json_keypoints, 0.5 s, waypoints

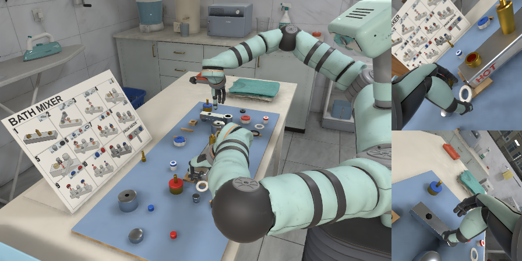R 614 -246 99, 0 0 -100, 0 -100 0, 46, tips 13 11 105, 18 69 105, 4 69 105. L 522 151 41, 1 -9 -100, -100 0 -1, 34, tips 13 -7 105, 13 -72 105, 5 -37 62. Base. Camera 264 759 587, 36 -79 -50, -92 -40 -3
{"right": {"points": [614.2, -245.7, 218.9, 614.2, -213.4, 98.8, 614.4, -279.0, 99.1], "thumb": [12.7, 10.6, 104.5], "index": [17.7, 68.5, 105.2], "middle": [3.6, 68.9, 105.2]}, "left": {"points": [520.7, 161.3, 161.0, 495.1, 150.9, 41.1, 549.4, 150.8, 41.8], "thumb": [12.6, -7.2, 104.6], "index": [12.6, -71.8, 105.2], "middle": [5.1, -36.5, 62.2]}, "base": [0.0, 0.0, 0.000]}

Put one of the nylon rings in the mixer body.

{"right": {"points": [614.5, -245.8, 218.7, 614.4, -213.5, 98.5, 614.6, -279.3, 98.9], "thumb": [12.8, 10.2, 104.6], "index": [17.6, 68.8, 105.3], "middle": [3.6, 68.7, 105.2]}, "left": {"points": [521.1, 161.3, 146.4, 498.4, 150.9, 26.6, 546.9, 150.8, 27.2], "thumb": [13.6, -10.2, 104.6], "index": [12.6, -67.1, 105.2], "middle": [5.1, -36.5, 63.2]}, "base": [0.1, 0.3, 0.000]}
